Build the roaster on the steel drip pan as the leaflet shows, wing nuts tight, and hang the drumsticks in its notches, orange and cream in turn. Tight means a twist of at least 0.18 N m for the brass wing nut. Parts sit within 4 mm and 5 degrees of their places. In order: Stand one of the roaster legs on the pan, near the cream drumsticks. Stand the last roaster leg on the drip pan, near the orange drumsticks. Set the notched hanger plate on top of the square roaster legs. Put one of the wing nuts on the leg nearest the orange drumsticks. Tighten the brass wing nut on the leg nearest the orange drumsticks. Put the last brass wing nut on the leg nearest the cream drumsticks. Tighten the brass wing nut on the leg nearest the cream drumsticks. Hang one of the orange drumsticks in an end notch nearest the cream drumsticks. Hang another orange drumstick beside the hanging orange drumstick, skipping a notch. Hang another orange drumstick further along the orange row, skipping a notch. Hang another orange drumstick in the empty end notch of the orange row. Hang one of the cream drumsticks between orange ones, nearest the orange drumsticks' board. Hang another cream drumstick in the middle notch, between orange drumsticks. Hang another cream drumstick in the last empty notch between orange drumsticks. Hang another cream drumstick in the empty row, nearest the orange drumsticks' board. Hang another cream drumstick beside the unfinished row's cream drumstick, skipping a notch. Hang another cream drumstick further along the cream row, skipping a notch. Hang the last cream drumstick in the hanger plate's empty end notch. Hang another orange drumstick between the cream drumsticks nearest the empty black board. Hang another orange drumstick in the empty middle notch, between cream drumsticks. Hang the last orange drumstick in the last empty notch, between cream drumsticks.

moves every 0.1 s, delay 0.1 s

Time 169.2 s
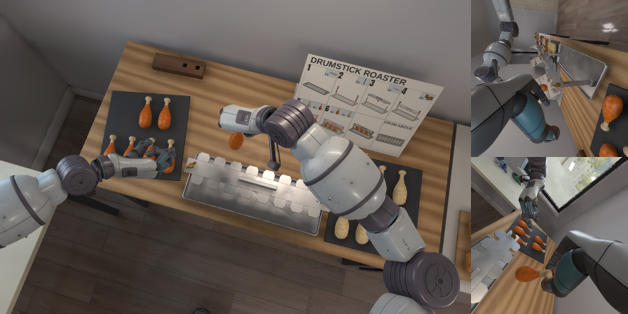C574 R505732341504595531404494529012t521530653i524569655m509555578e602702241 L442750331529561574406505533035t521480653i521404655m509445592e320688231

R546520480506500497500e536510464 L466516507482495505500
R546517481506500496500e534506463 L466517507482495505500i500501500
R545516482506500496500e531507463 L465516507482495505500
R544517483506500497500e529508462 L464516506482495506500t500499500i500502500
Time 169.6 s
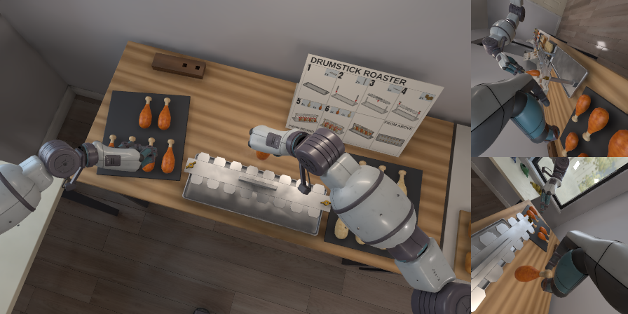C574 R526739333508591540404496528012t521530653i524569655m509555578e618707225 L426758333520580557403506525034t521480653i521405655m509445592e319688230

R546519483506500497500e528508459 L464517506482496506500i500501500
R546518482507500496500e526507457 L465516507482496506500
R545519480507500496500e524507456 L465516506482496506500
R542521479506500497500e522506456 L465517506482496506500t500499500
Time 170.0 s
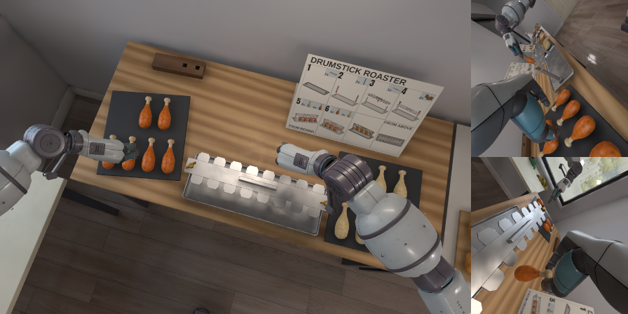C574 R545747325513586550404498528012t521530653i524569655m509555578e630710207 L410766335510593535402504518033t521479653i522406655m509445592e321687233

R538521478506500497500 L466517506482495505500
R528519479505500497500 L467519507483495505500
R512515480 L468524507483496506500
R499509485 L474527507486497505500e514508522
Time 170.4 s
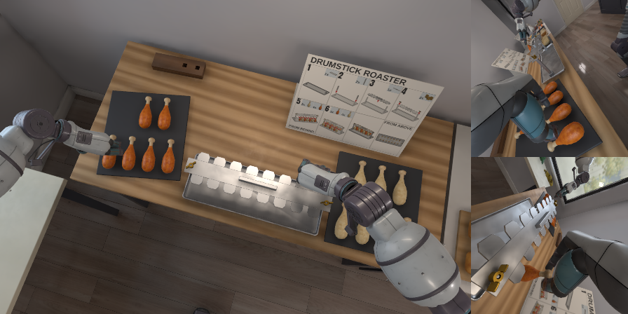C574 R560755316516581557404500528012t521530653i525569655m509555578e638713189 L395774336502599510401501510032t521478653i522406655m509445592e324686239

R497503493 L487525506
L496520503
L500508501500500501500
hold
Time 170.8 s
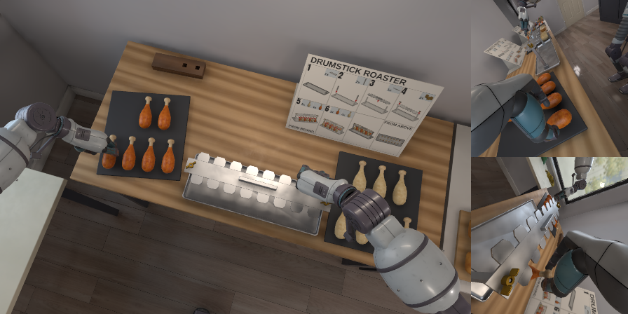C574 R559757314517581557404500528012t521530653i525569655m509555578e639714185 L389783338499600500400499508032t521478653i522406655m509445592e328689246

hold
hold
hold
hold
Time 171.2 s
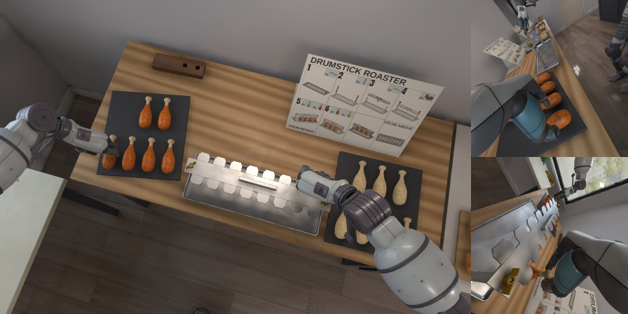C574 R559757313517581557404500528012t521530653i525569655m509555578e639713185 L390783337499600500400499508032t521478653i522406655m509445592e329689246

R499500501t503512498
L500500500
hold
R500500500
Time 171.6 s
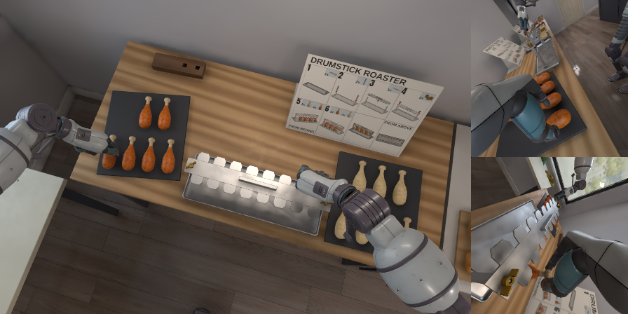C574 R559757314516581556404500528012t522530653i525569655m509555578e639714186 L389783337499600500400499508032t521478653i521406655m509445592e329689246

hold
R500500499
R499502494 L498505499
R497504488 L497511497500499499500
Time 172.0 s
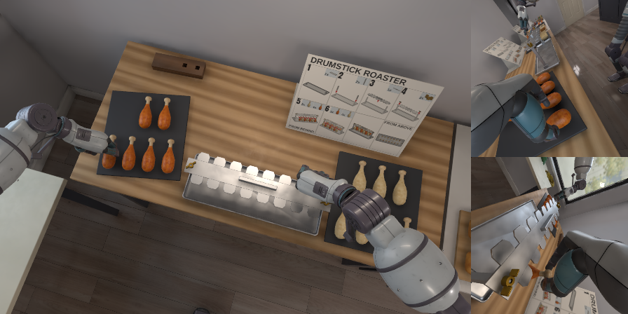C574 R559757313517581556404500528012t522530653i524569655m509555578e639714186 L389783337499600500400499508032t521478653i521406655m509445592e329689246

R495504482 L497518495
R495502478 L498523495
R496501480 L500522497
R497502485t501510498i501490497 L500516500t500499500i500501500
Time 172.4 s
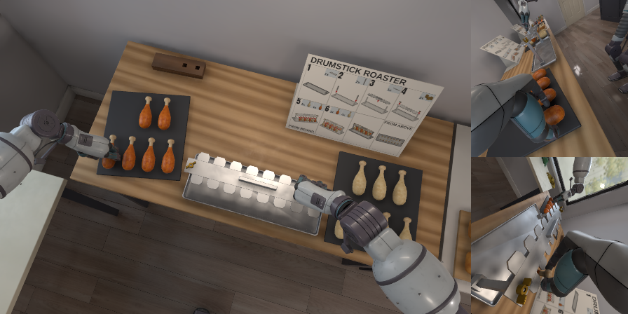C574 R557759305517581557404500528012t522530653i525569655m509555578e641714181 L388792335500600500400500508032t521478653i522406655m509445592e329692246

R499503492t501504499i501496499 L500509502t500496500i500505500
R500503497t500499500i500500499 L500504501t500495500
Ri500501500 Lt500495500i501505500
Lt500496500i500499500
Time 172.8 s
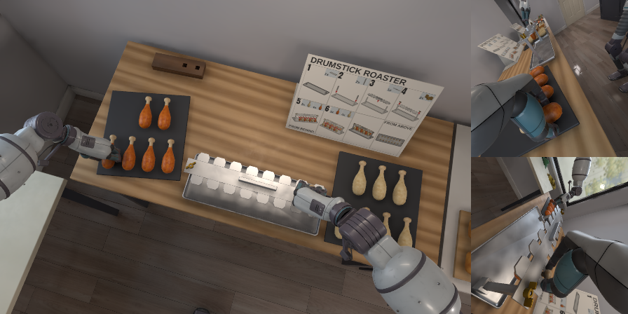C574 R556759302516581557404500528014t522528653i524570655m509555578e642714178 L388795336500600500400500508026t521474653i522409655m509445592e330693247

Rt500499500i500501500 Lt500496500i500499500
R500501500t500498500i500503500 Lt500496500
R500495501t500495500i499508500m500500502 Lt500496500
R500486501t500496500i498514500m500499506e501491502 Lt500499500i500502500
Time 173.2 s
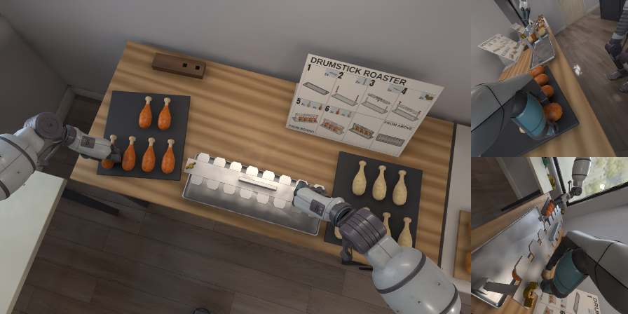C574 R556759302516581557404500528016t522527653i524572655m509555578e642714178 L388795336500600500400500508022t522470653i522409655m509445592e330693247

R499476500t500499500i498513500m500499510 Lt500496499i500506499m500500499
R497471497t500503500i499506500m500500506 Lt500492498i501511498m500501496
R486471503498500501500t500503500i500502500m500500503 L500494499t501489498i502512498
R474473514496500502500t500504500i500501500m500500506 L501484500m500500496
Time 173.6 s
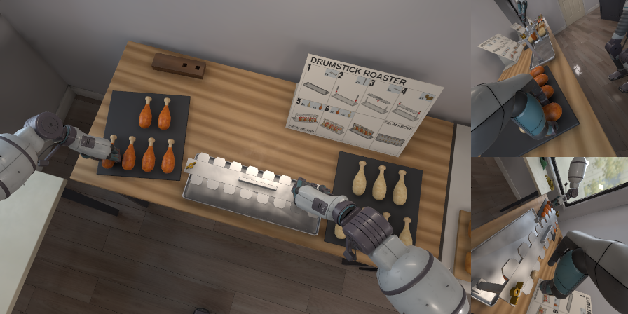C574 R556749302517581556404500528024t522526653i522585655m509555587e642710178 L388795336500600500400500508020t521469653i522411654m509446590e330693247

R464477523494500503500t500504500i500501500 L508474501503501499500t501488497i501511498m500500496
R459480528493500503500t500502500m500500504e479494553 L517468500507502497500i501511498m500500496e490491488
R458480529493500503500e476492555 L530468499512504496500m500500496
R459478528493500503500i500501500m500500501e473491553 L541473499516505496500
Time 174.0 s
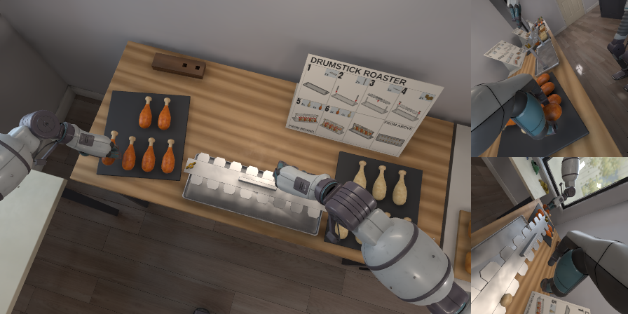C574 R539739312513586549404498528020t522529653i523586655m509554592e636708197 L394783336502600508400501510019t522468653i522412654m509446585e327690244

R458480527493500504500e471492550 L546479499517505495500t501489498m500500496
R456478528494500504500 L548480501518506495500
R457481528494500503500t500499500i500501500 L547481500518506495500
R459480529494500503500 L548478498518506494500m500499498
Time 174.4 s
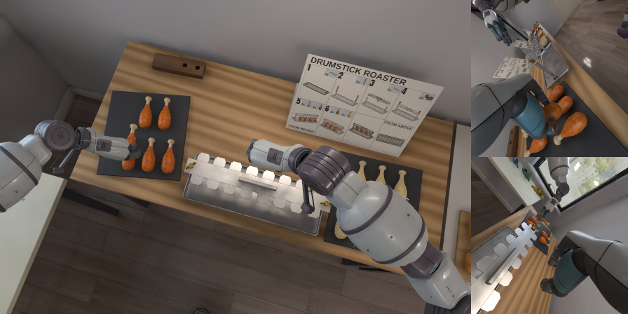C574 R521730323508592539404496528021t522529653i523587655m509554593e623704219 L414774337509594532402503519019t522468653i522412654m509446581e325689240

R459480529494500503500t500499500e463487540 L548479497518506494500e500498500
R459480529494500503500e461486539 L548483497518506494500e503497504
R458479529494501504500t500499500i500501500e458486537 L547484498518506494500
R458481528494501504500e456488535 L546484499518506495500
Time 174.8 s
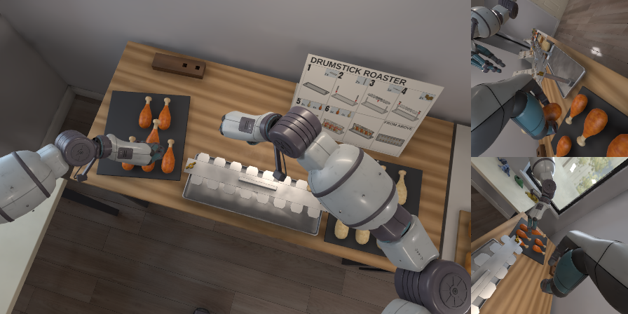C574 R503722336503596529404495528022t522528653i523588655m509554593e606699237 L436765337520582554404505528020t522468653i522412654m509445579e325688241

R458478528494500503500t500498500i499502500e455486532 L547482501519506495500
R459482526494500503500t500499500i499500500e454488529 L547483501518506495500
R466494523496500503500t500498500i500501500e461494522 L547483501518506495500
R475508519498500502500t500499500i500501500 L548481501518506494500
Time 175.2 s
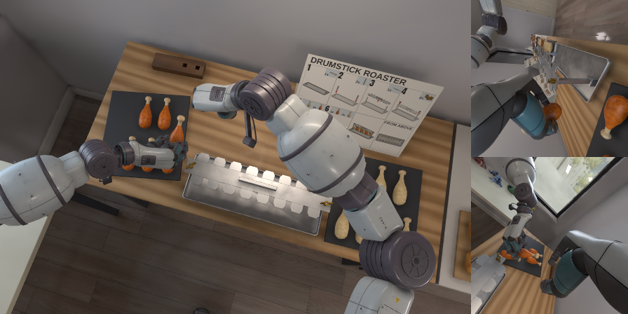C574 R484714347499598519405493529024t521527653i522589655m509554593e586694252 L456756339530563571407502537020t522468653i522412654m509445579e329688246

R488519512499500501500 L544479503516505495500
R497518506 L537474507512504497500
R501510502 L524473509507503498500
L512479507503501499500
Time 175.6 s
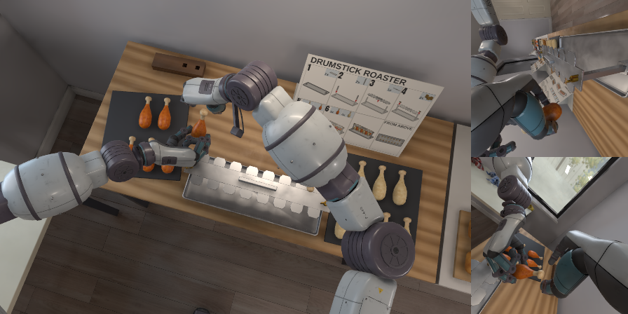C574 R479721352497599517405493529025t521526653i522590655m509554593e578696256 L474745341538546580410499544020t522468653i522412654m509445579e336685255

R499501499 L503487503
hold
L499500500
hold
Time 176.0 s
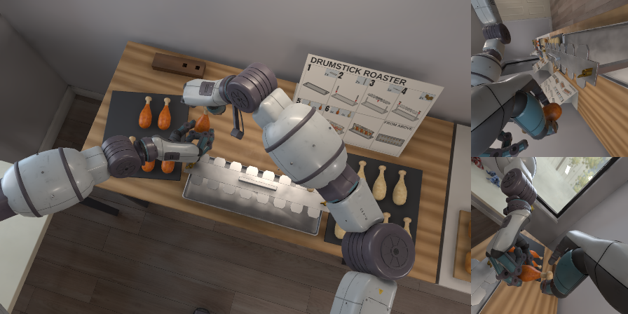C574 R479721352497598517405492529025t521526653i522590655m509554593e578697256 L475740343539544581410499544020t522468653i522412654m509445579e337683257

hold
hold
R501499499
L501499499
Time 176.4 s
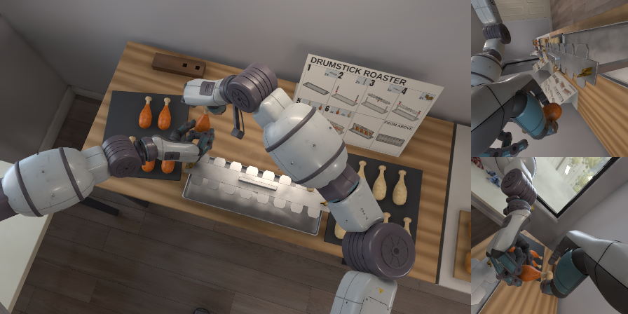C574 R479721352497598517405492529025t521526653i522590655m509554593e578697256 L475741343539544581410499544020t522468653i522412654m509445579e337684257

hold
hold
hold
R503501502t500503500i500496500
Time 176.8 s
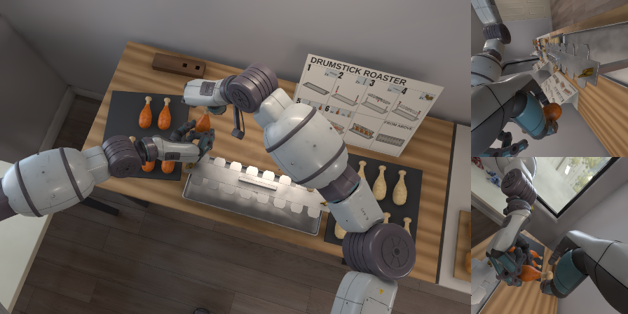C574 R479721352497598518405492529025t521526653i522590655m509554593e578697256 L475740343539544581410499544020t522468653i522412654m509445579e337683257

R506501503t500502500i500497500
R505501503t500506499i500493499m500500498
R502501501t500502500i500497500m499500500
Rt500504500i501495500
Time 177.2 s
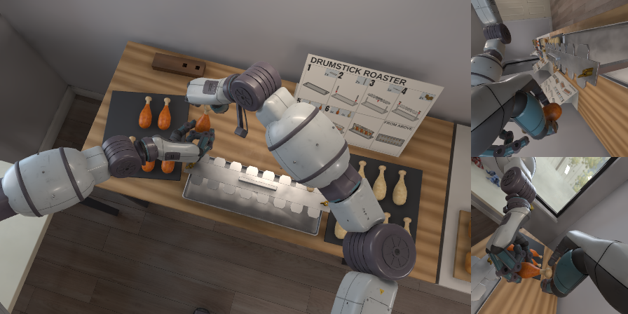C574 R481721353497598517405492529019t522530653i523585655m509554592e578697256 L475740343539544581410499544020t522468653i522412654m509445579e337683257

Rt500503500i501496500m500500501
Rt500504500i501495500
Rt500504500i500495500
Rt500504500i500495500
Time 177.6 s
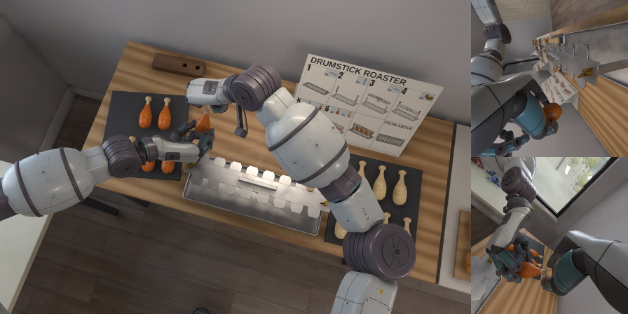C574 R481721353497598517405492529013t522534653i524580655m509554593e578697256 L475740343539544581410499544020t522468653i522412654m509445579e337683257

Rt499504500i500495500
Rt499500500i500499500
Rt500504499i501495499m500500499
Rt501509498i501491497m500499496 Lt500492498i501509498m500499500
Rt501512497i502489496 L500500499t500497500i500503500m500499500
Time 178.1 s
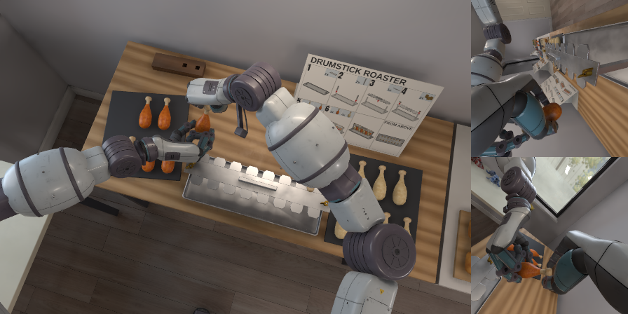C574 R481721353497598517405492529010t521535653i523577655m509554593e578697256 L475740343539544581410499544020t522468653i522412654m509445579e337683257

Rm500500496 L500500498t500501500i500499500m500501500
Rt501512497i502488497m500500496 Lm500501500
Rm500500496 L499499498t500501500i500499500e501496500
Rm500500496 L496497493t500501500e496494495
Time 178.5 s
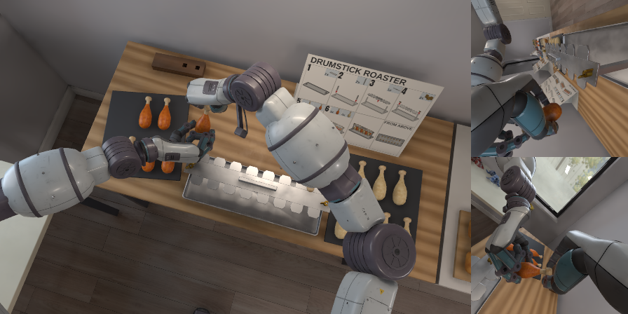C574 R481722353497598517405492529008t522537653i524576655m509554588e578697256 L475740342539544581410499544022t522470653i522410655m509445579e337683257

Rm500500496 L492493487t500503500i499497500e491493489
L485489476499500500500t500508500i499493500m500500504e482495478
R500499499t502512497m500500496 L481485470498499501500t500509500m500500507e477504471
R505502496501500499500 L486489479t500507500m500501509e485506480
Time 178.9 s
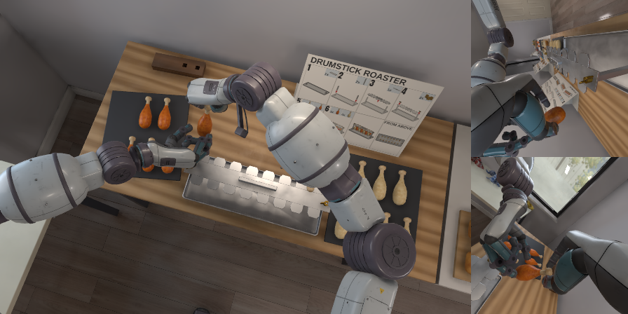C574 R481722353497598517405492529008t521537653i524575655m509554583e579697256 L472738337539544581410499544027t522473653i521406655m509445580e333680251

R513509492503500498500 L492499495498499501500t499502500i500502500m500500508
R526516488506500498500m500502498 L487511513493498502500t499501500i500501500m500500506
R537522483509501497500e544512475 L475521525487495503500
R541525479510500496500e547512470 L469526530484493504500m500500502
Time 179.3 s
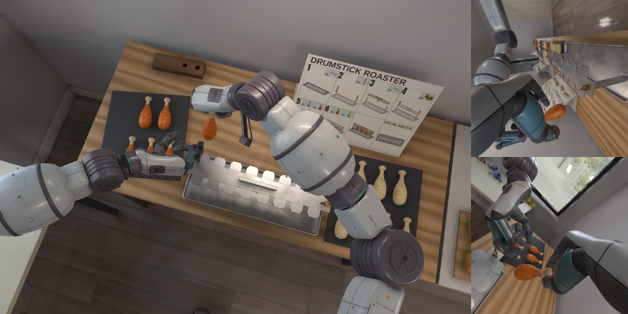C574 R487725349500597523404493529008t521537653i524576655m509554579e586700252 L465737333536549579409500541034t521479653i521404655m509446590e329683246

R541524476510500495500e545513467 L467526530484493505500i500501500
R540522477510500495500e541513466 L467525530484493505500
R540524479510500495500e538513465 L468526529484493505500t500499500
R541525480510500495500e536513463 L470525530484493505500
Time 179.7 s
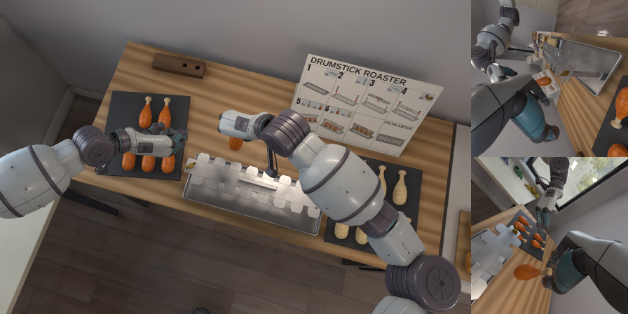C574 R505735341507592538404495529009t521537653i524576655m509556578e605705237 L451749346525569568405503532034t521480653i521404655m509446592e330685248

R542526480510500495500e534514461 L470525531484492505500i500501500
R541527480510500495500e532514459 L469526530484492505500
R540526479510500496500e530513458 L467526530484493505500
R535525476509500496500 L467526531485493505500t500499500i500501500
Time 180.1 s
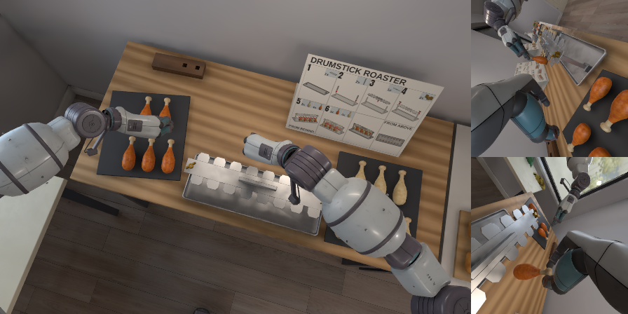C574 R523746333514584552404498528009t521537653i524576655m509556578e621711220 L437761358514585551402503521033t521479653i521405655m509446592e336685255

R529525475507500496500 L468527532485493505500e525502526
R515517478504500497500t503512497 L472528529486493505500e527503526
R503511484 L477530523489494504500e524508522
R497505492500500500500 L486528513494497503500e517509515
